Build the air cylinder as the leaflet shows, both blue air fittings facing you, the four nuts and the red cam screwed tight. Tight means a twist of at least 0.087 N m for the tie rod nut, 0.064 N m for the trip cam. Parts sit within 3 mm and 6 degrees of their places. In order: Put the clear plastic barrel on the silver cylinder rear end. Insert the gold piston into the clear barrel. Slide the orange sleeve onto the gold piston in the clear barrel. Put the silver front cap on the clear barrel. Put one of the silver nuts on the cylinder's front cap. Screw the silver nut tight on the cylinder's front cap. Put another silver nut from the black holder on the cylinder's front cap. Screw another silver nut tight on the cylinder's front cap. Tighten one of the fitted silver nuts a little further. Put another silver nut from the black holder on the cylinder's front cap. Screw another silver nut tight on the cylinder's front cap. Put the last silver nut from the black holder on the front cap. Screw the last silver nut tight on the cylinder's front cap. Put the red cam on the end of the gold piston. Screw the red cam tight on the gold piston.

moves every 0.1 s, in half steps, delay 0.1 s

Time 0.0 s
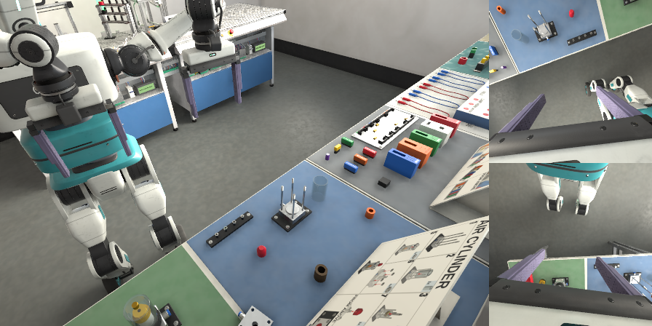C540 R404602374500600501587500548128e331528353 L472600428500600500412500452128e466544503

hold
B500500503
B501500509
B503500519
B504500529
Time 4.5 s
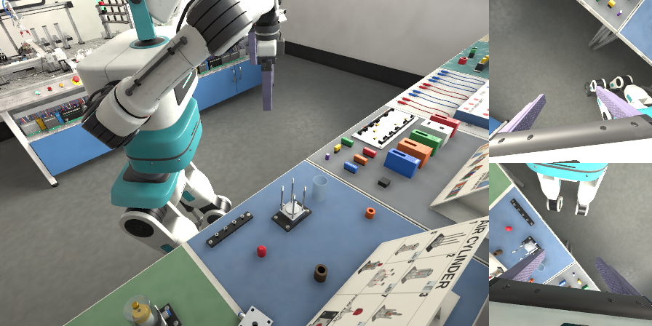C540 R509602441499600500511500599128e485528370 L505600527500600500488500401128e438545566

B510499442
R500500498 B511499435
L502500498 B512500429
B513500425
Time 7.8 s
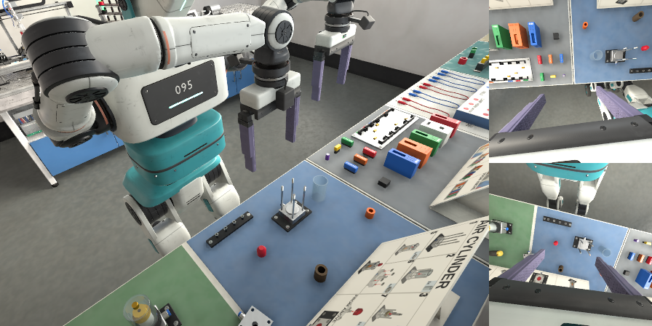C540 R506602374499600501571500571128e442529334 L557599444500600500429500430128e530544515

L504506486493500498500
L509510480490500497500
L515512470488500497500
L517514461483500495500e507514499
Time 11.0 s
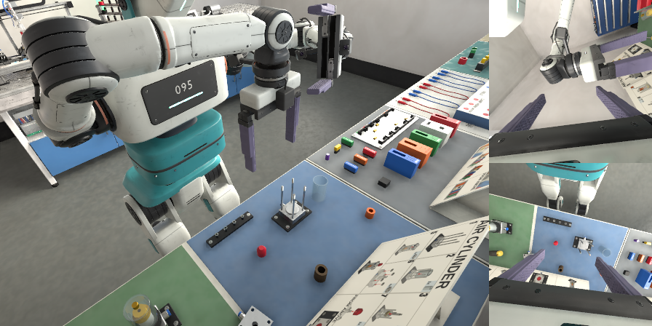C540 R506602374499600501571500571128e442528334 L521548379453478415511595470128e544576509

Re498500501 L445572537486532412500e512494483
L457572532491536418500e523496468
Re498500501 L470574529496538424500e527492460
L484580528501538428500e527488453
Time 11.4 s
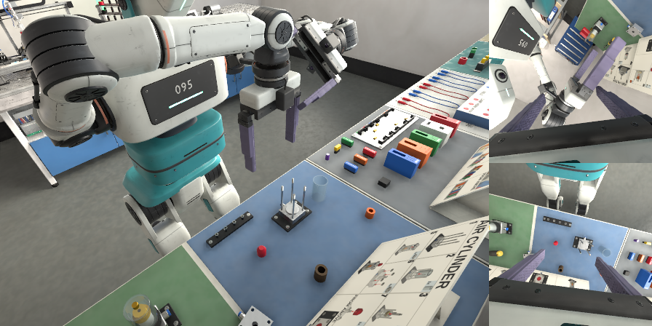C540 R506602374499600501571500571128e442528334 L510564387431511429560563451128e546574506

Re501500502 L504586527509538428500e527480450
L521590527516536431500e527476448
L536584525520532435500e525474444
L547576524524526440500e520470445
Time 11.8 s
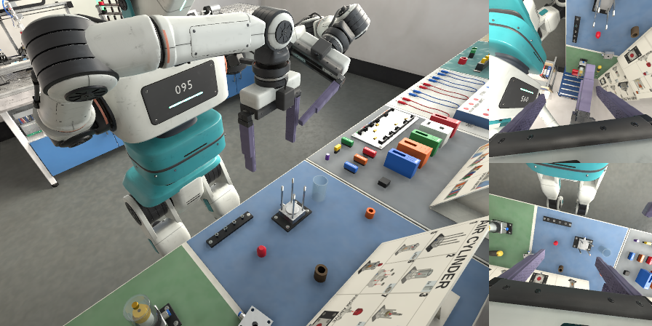C540 R506602374499600501571500571128e442528334 L511583394431553451569530434128e552570496

L556564522526520443500e516466449
L565548520526516446500e513466452
L566534519524514450500e509468454
L565522517522510454500e506470459
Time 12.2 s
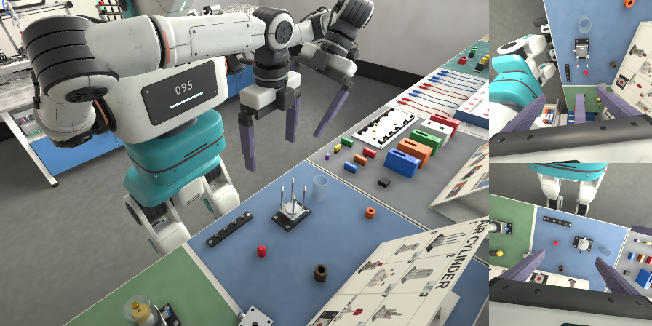C540 R506602374499600501571500571128e442528334 L524597398455586475566513426128e555564485

L561512515520506461500e504474466
L557504513518504465500e502474470
L551498513516504469500
L542494510513502474500
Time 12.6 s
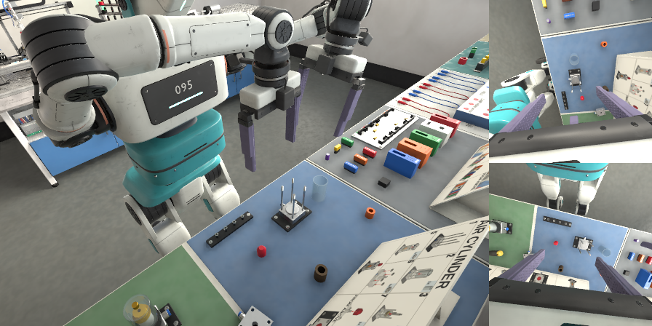C540 R506602374499600501571500571128e442528334 L538599402482598491564505424128e556558477

L532494508509502480500
L523494507508500484500
L515496503505500491500
L506498501502500496500
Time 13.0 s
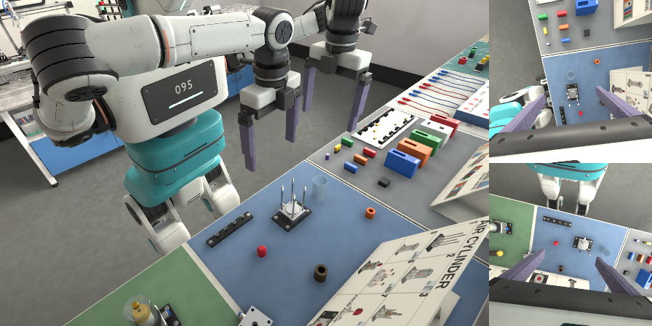C540 R506602374499600501571500571128e442528334 L545598404498600499564501423128e556554473

hold
hold
R489498493500502500500 L500512500500500500460
R475498484500506500500 L501530502500500500460
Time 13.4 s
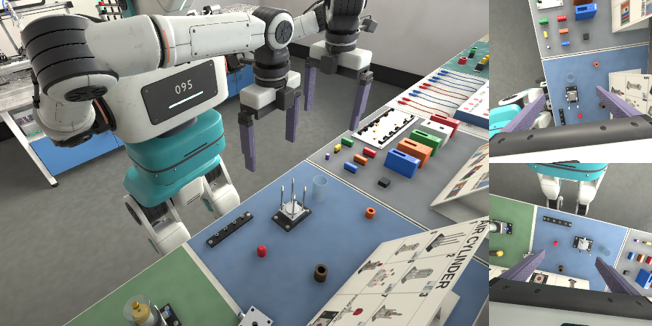C540 R506602374499600501571500571128e442528334 L546597404500600500564500423128e556554473

R453500471500512500500 L500558500500500500460
R434502456500518500500 L500582500
R418504445500522500500 L500596497500500500463e503528510
R411504440501526502500 L501604494
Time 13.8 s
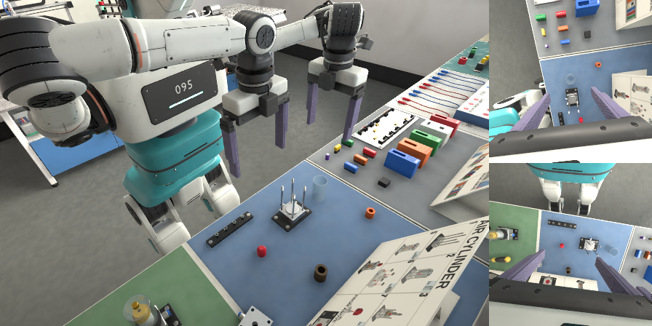C540 R497602368500600501577499564128e432527327 L546609404500600500564500423092e557559475

R407504438501526502500e401500456 L499608496
R405504435500526503500e395504461 L497610500
R405500435500526503500e393512468 L497600502
R406498434500524503500e389520473 L497586502
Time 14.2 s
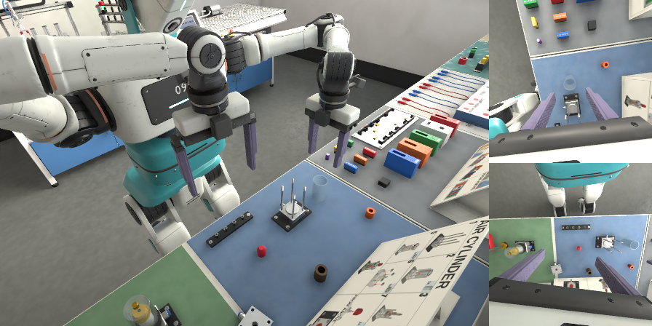C540 R477603354501600501588499548128e410527317 L546633403500600501564500423077e558567475

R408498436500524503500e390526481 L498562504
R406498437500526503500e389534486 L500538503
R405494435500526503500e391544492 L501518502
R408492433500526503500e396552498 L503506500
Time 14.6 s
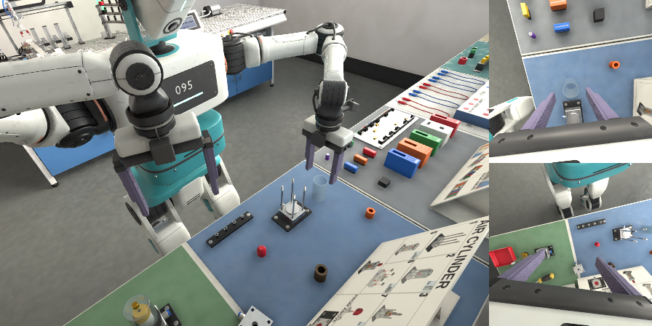C540 R456603340501600502595499530128e384533312 L546648404500600500564500423077e558572476

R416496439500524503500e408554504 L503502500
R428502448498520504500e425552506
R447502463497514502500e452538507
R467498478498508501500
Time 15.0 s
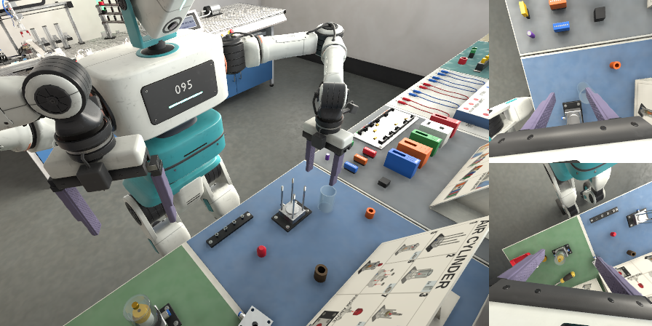C540 R438602327501600502599499513128e364546312 L546649404500600500564500423077e558572476

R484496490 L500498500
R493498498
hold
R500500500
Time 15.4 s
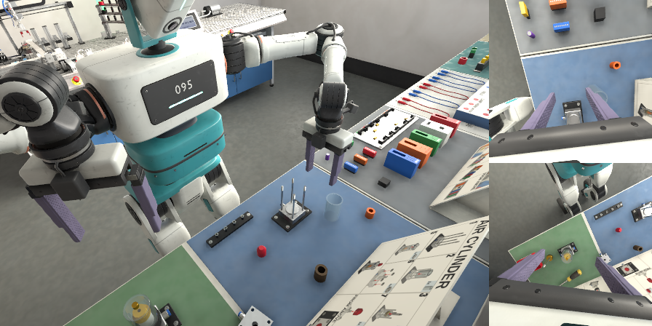C540 R433602324501600502600499509128e359549313 L546648404500600500564500423077e558572476

hold
hold
L503502490
L508502478
L516504459
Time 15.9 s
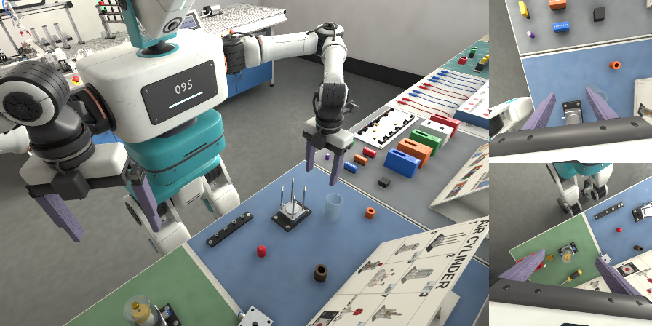C540 R433602324501600501600499509128e359549313 L546649403500600500564500423077e558572475

L519504444
L520504435
L518502437
L514498453
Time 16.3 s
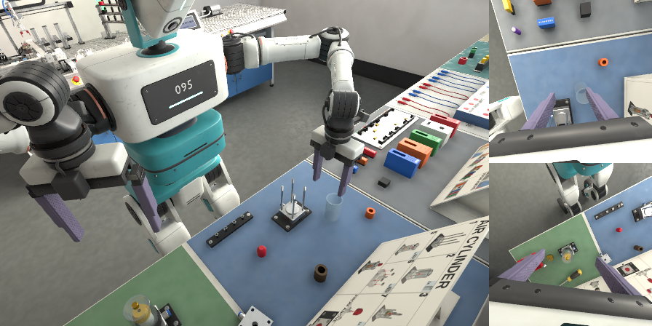C540 R433602324500600501600499509128e359549313 L550649392500600500564500423077e559573464

L510498471
L504498486
L502498496
hold
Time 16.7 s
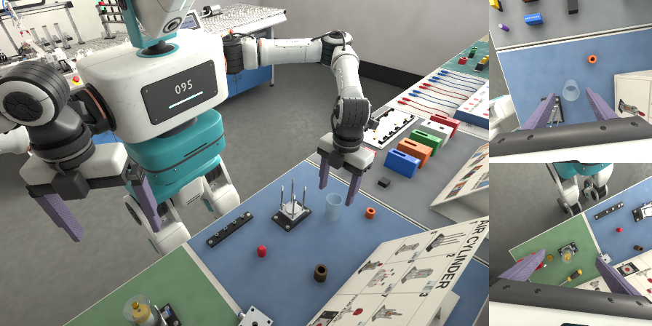C540 R433602324500600501600499509128e359549313 L552649385500600500564500423077e559573457

hold
hold
L502510499
L502520499
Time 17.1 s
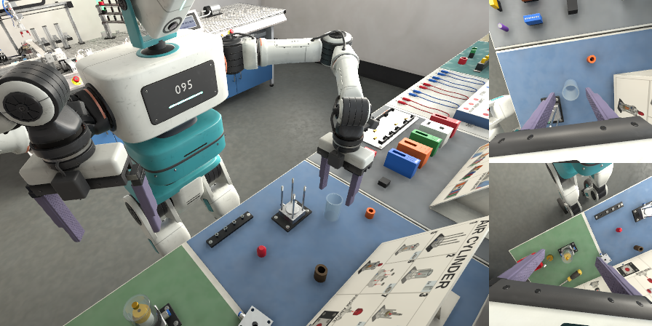C540 R433602324500600501600499509128e359549313 L552649385500600500564500423077e559573457

L502530499
L500536497
L500542497
L500542500
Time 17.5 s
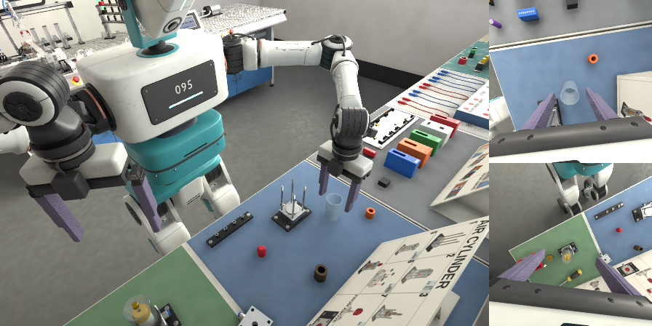C540 R433602324501600501600499509128e359549313 L553656384500600500564500423077e559575456

L501534502
L501524502
L500512500
L498504501
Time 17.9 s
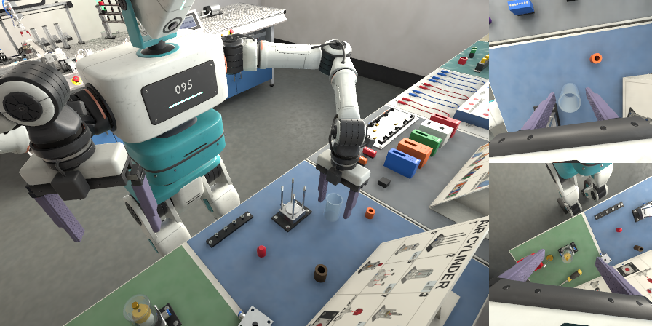C540 R433602324501600501600499509128e359549313 L553663384500600500564500423077e559579455

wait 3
L500500500500500500460
L500500500500500500460
L500500500500500500460
hold
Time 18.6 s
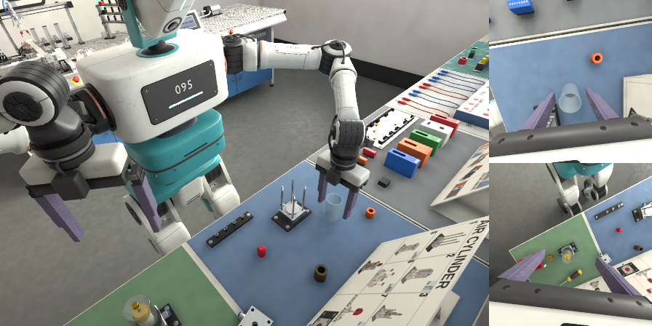C540 R433602324500600501600499509128e359549313 L553663384500600500564500423077e559579456

L500500500500500500460
L500500500500500500460
L500500500500500500490
L500500500500500500490
L500494500500500500490
L499482498
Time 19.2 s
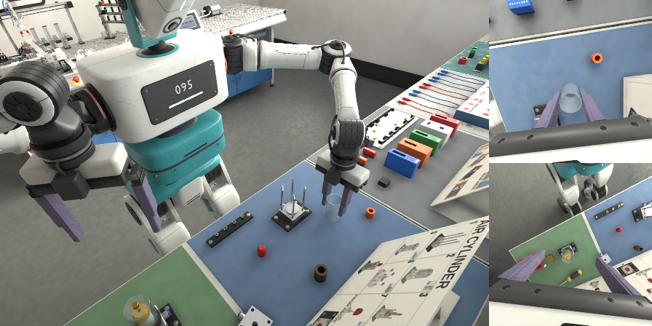C540 R433602324500600501600499509128e359549313 L553663384500600500564500423046e559579456

L499460498
L503434500e502466506
L503414500e501458507
L498398497e500458503
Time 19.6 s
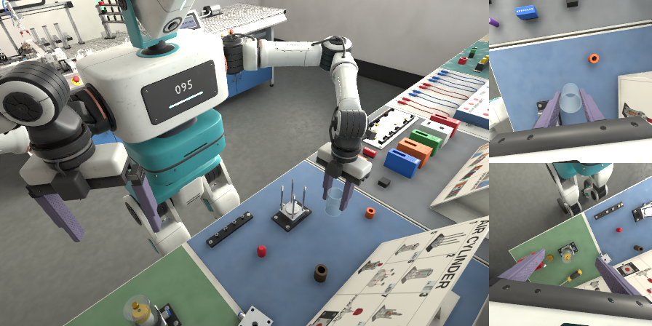C540 R433602324500600501600499509128e359549313 L553654384500600500564500423046e559575457

L483394498e498456497
L465398505e496454498
L442410508
L421428507
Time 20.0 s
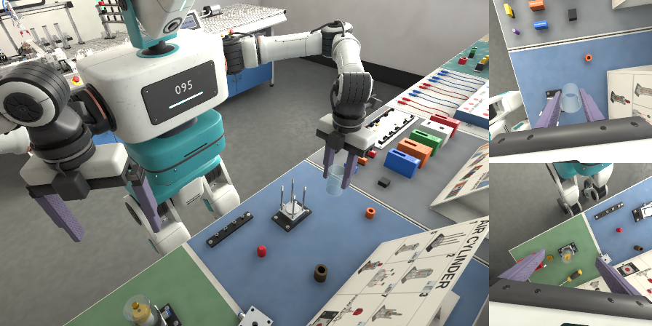C540 R433602324500600501600499509128e359549313 L549632384500600500564499423046e559565457

L410452506
L407474502
L423490503
L448498503
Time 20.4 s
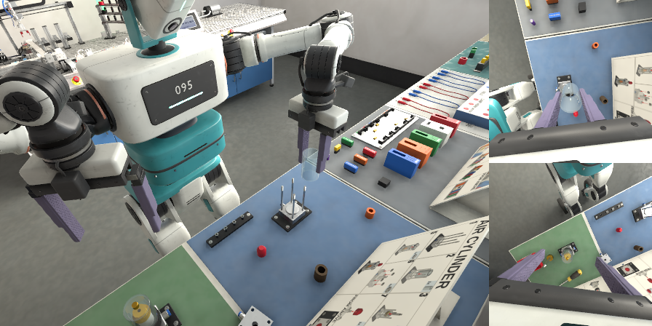C540 R433602324500600501600499509128e359549313 L530620386501600500564499423046e558559453

L471502502
L488504502
L496502501
hold
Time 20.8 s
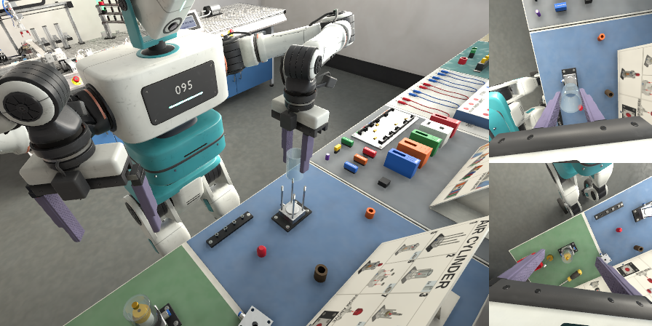C540 R433602324500600501600499509128e359549313 L523620386500600500564500423046e557558451

hold
hold
L500516500
L500532500
L500540500
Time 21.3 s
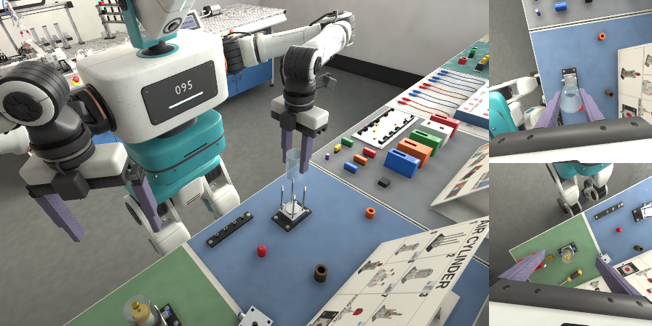C540 R433602324501600501600499509128e359549313 L523622386500600500564500423046e557559451

L502542499
L500544500e503516500
L500546500e502514499
L500554500
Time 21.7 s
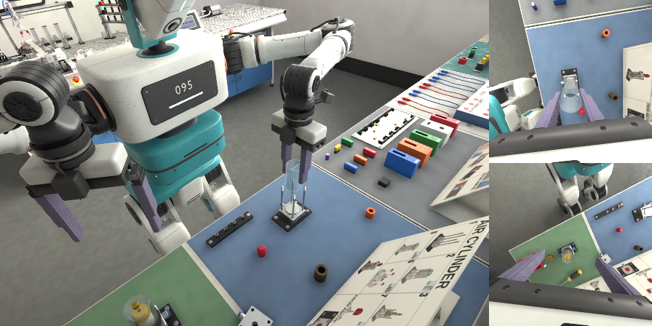C540 R433602324501600501600499509128e359549313 L523630386500600500564500423046e558563450

L498564501
L500568503
L502566503
L501554502
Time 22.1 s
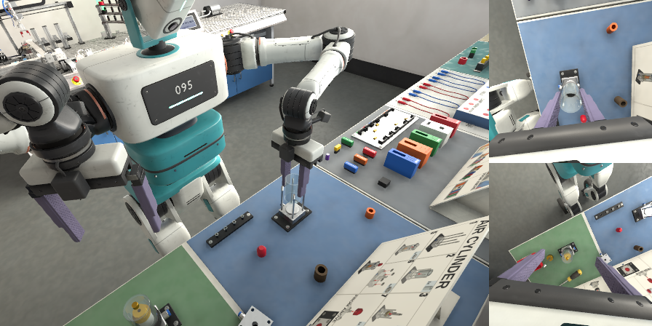C540 R433602324501600501600499509128e359549313 L523645387500600500564500423046e558569450

L500538500
L499518498
hold
hold
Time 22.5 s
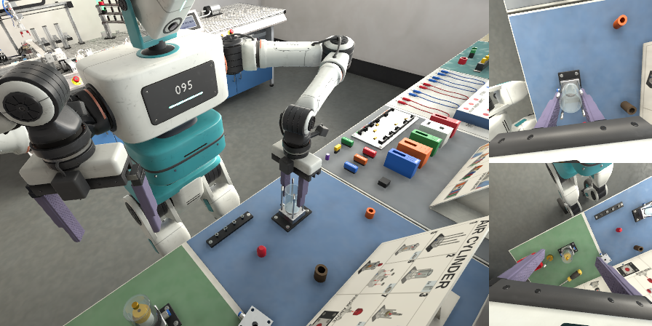C540 R433602324501600501600499509128e359549313 L523653387500600500564500423046e558574449

hold
L500500500
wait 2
L500502500
L500504500
L500504500
hold
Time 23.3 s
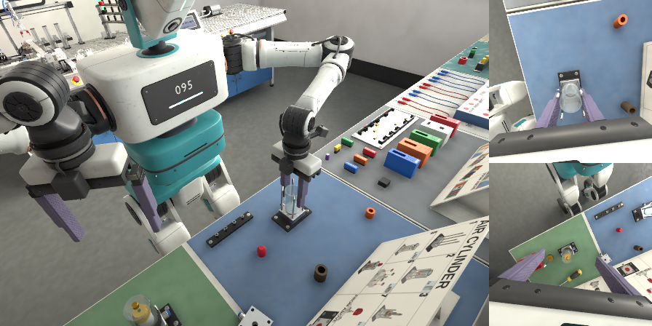C540 R433602324500600501600499509128e359549313 L523654387500600500564500423046e558574449

L499502498
L499504498
hold
L501502502
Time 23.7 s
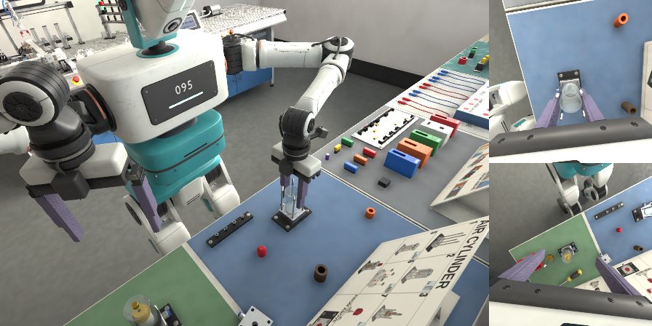C540 R433602324500600501600499509128e359549313 L523655386500600500564500423046e558574449

L501502502
L500502503
L498502501
L499502498
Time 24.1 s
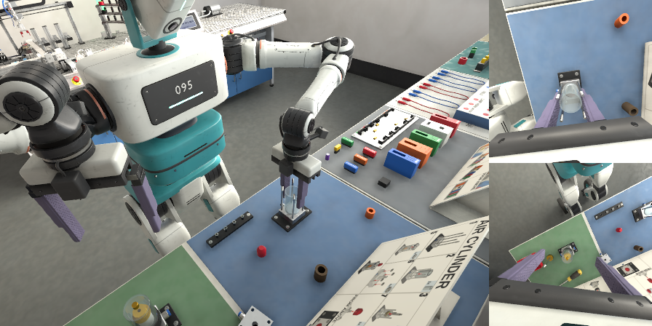C540 R433602324500600501600499509128e359549313 L523655387500600500564500423046e558575449

L500504497
hold
L500502500
L498502501
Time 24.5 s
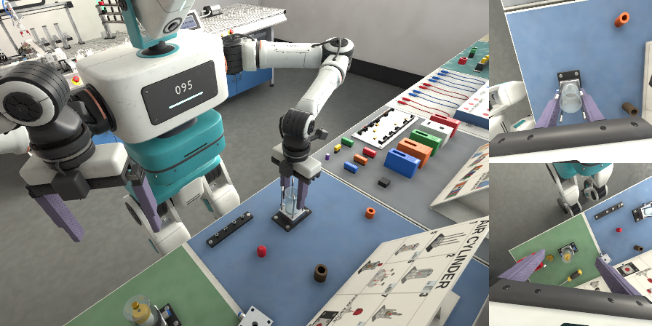C540 R433602324500600501600499509128e359549313 L523656386500600500564500423046e558575449

L498504501
hold
hold
R500500500500500500460 L500500500501500502516
R500500500500500500460
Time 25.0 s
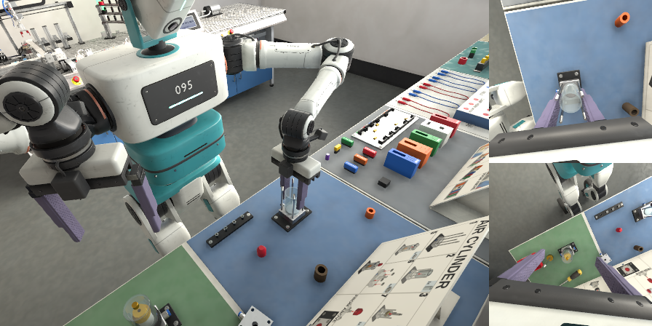C540 R433602324500600501600499509128e359549313 L523656387500600500564500423046e558575449

R500500500500500500460
hold
L500500500
R500500500500500500460
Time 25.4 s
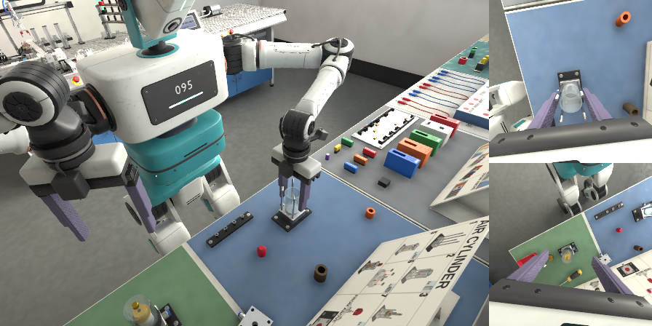C540 R433602324501600501600499509099e359549313 L523656387500600500564500423062e558575449

R500500500500500500460
R500500500500500500466
hold
hold
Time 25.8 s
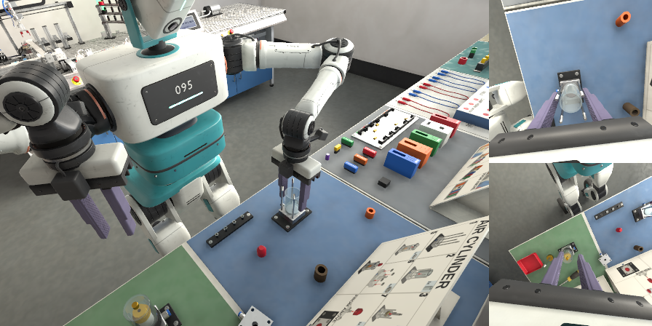C540 R433602324501600501600499509036e359549313 L523656387500600500564500423062e558575449

R499500498500502500500 L500498500
R492502493500506500500 L501484502
R486506486500512500500 L501464502
R475514469500520500500 L501430502e501458507
R464520452498532501500 L501402502
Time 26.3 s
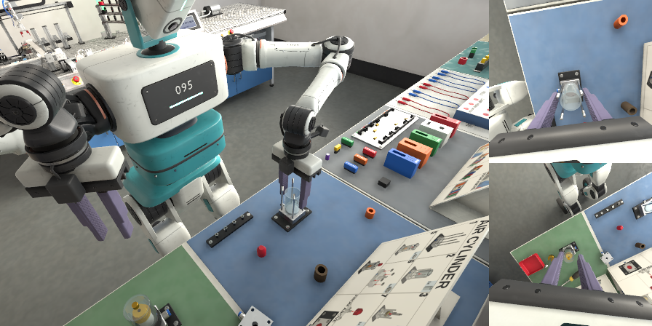C540 R432602322501600501600499505036e358551314 L523652387500600500564500423062e558574450

R452526436500544500500 L501396502
R444532424500552500500 L502408509
R441542419500554503500 L512436531
R442552421498554501500 L526462561
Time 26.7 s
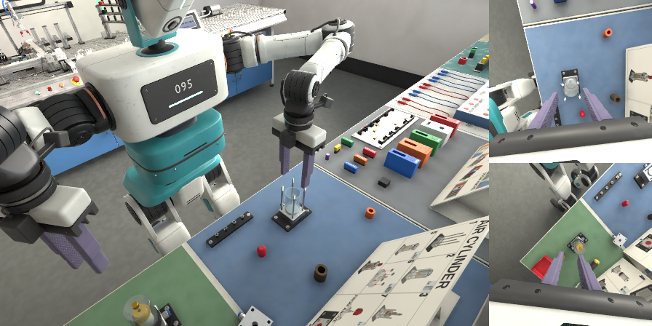C540 R422608309501600502596499473036e349563316 L523631388500600500564500423062e558563452

R451568429498548501500 L542474584
R460584440498538501500 L552478597
R474592462498524501500 L557478603
R486586483497514500500 L559478606
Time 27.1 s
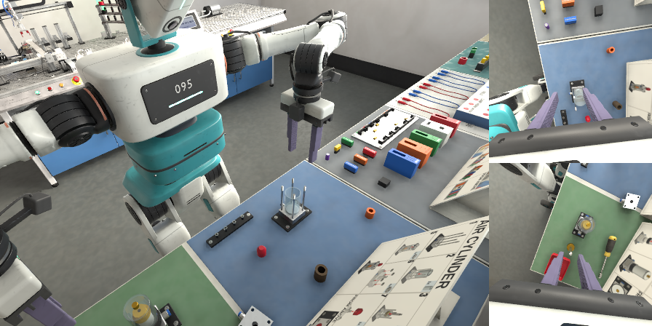C540 R411623293501600502581500441036e343574321 L531624405500600500564500423062e558563473

R494564492 L561482608
R499540496 L559484606
R502518499498500501500 L556482602
R502506499 L551480592
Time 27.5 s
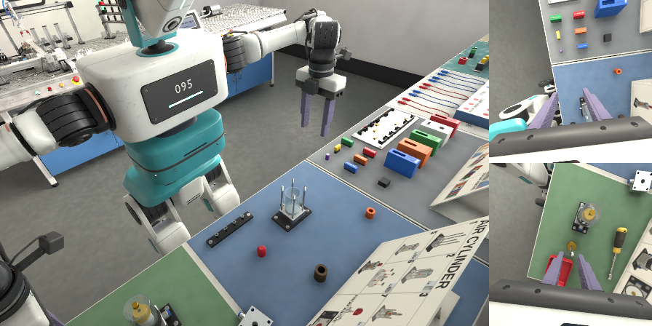C540 R408638290501600501577500436036e340577323 L544619428500600499564500423062e549568500

L538486570502500499500
L524494542
R500500500 L512498521
hold
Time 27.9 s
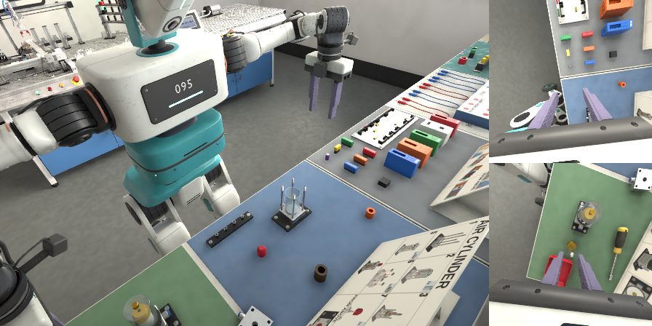C540 R409638290501600501577500436036e341577323 L552616443500600499564499423062e540571513

hold
hold
hold
R499508498
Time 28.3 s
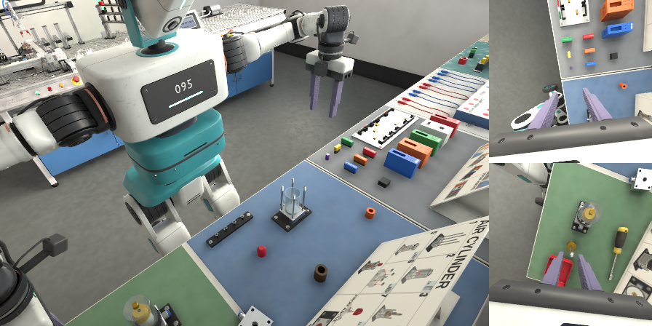C540 R409638290501600501577500436036e341577323 L553616444500600500564500423062e540571513

R499518498
R500526497
R502532499
R502538499
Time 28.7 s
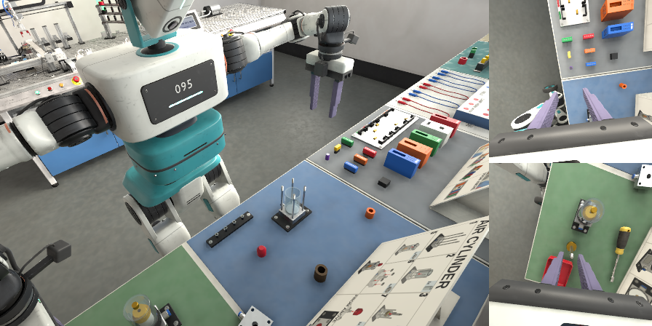C540 R409643290501600501577500436036e340577323 L553616444500600500564500423062e540571513

R502540499
R502530499
R500520500
R500510500
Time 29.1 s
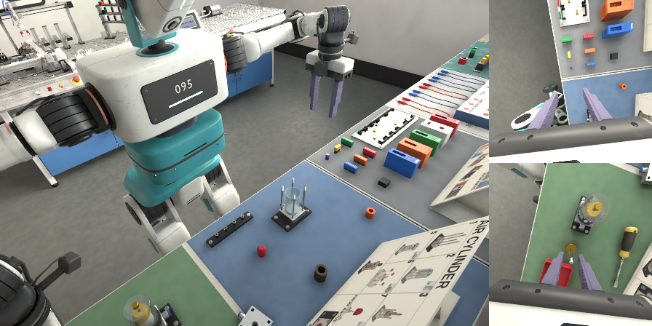C540 R409650290501600501577500436036e341576323 L553616444500600500564500423062e540571513

hold
R502500499
hold
hold
hold
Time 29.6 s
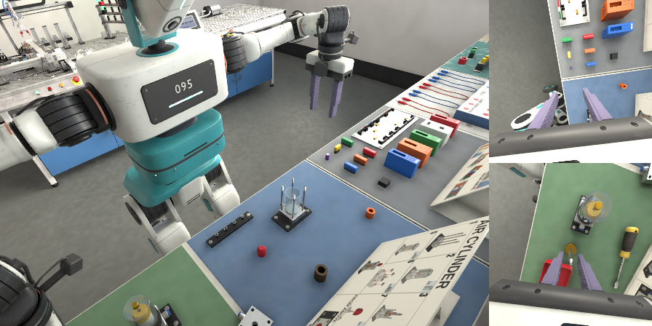C540 R409651289501600501577500436036e341576322 L553616444500600500564500423062e540571513

R500500500500500500465
hold
hold
hold
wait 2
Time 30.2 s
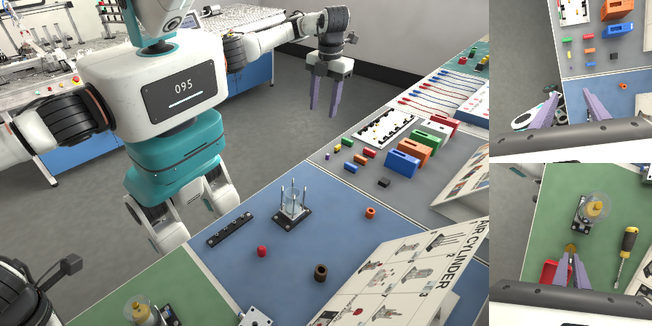C540 R409651289501600501577500436011e341576322 L553616444500600500564500423062e540571513

R500492500
R498478501
R501452502
R504420499500502500500
R508398501500504500500
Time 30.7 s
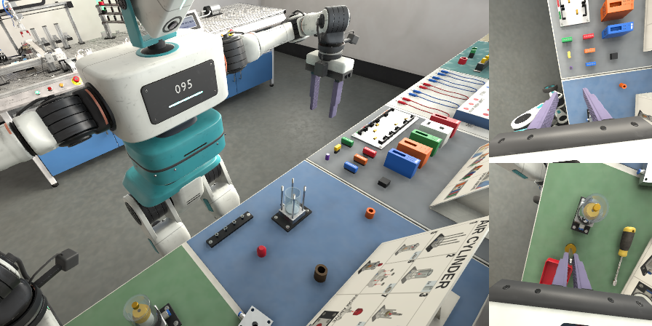C540 R409646290501600501577500436011e341576323 L553616444500600500564500423062e540571513

R515392506500504500500
R531398519500504500500
R550410540500506500500
R569432558
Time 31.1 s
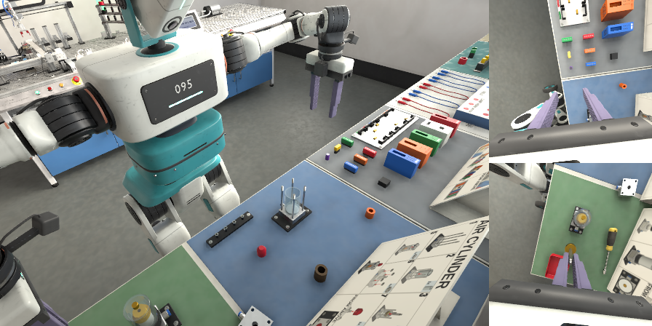C540 R413623291501600501575500434011e344572319 L553616444500600500564500423062e540571513

R582456568500504500500
R587476574500504500500
R591490578502504499500e569440471
R594496579
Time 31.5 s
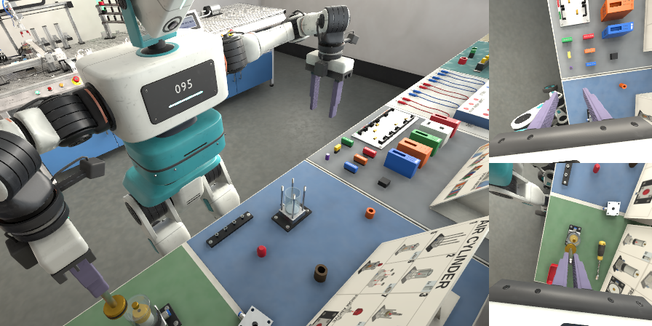C540 R430612306500600500572500431011e356560312 L553616444500600500564500423062e540571513

R595496578502502499500
R596498579502504499500
R595500580e608448491
R592502580500502497500e609450502
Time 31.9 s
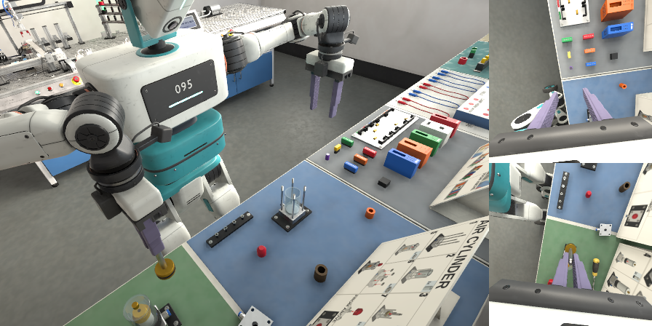C540 R450611323500600500571500429011e377547307 L553616444500600500564500423062e540571513

R592502580500504497500e613458510
R591500578e613468517
R591500576502504499500e611472527
R592498577e610478535
